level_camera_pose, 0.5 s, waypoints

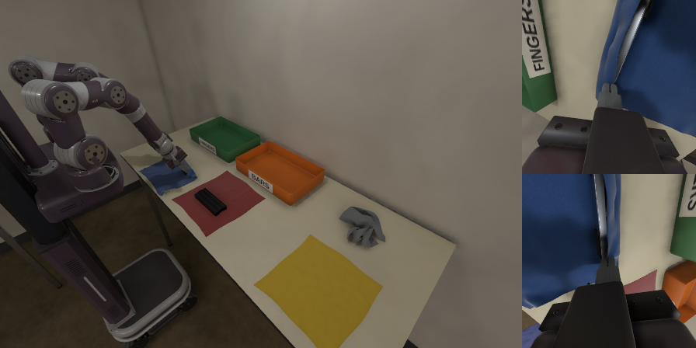R -382 718 951, 28 92 26, 67 -39 64, 1. L -486 718 1088, 29 92 26, -67 39 -63, 1. Base. Camera 760, -2 62 78, 100 3 0
R405680488528592526567461564001 L378680522529592526433539437001 B500500500

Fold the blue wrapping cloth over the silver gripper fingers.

R403680487529592528566460563000 L377680521529592527433540437000
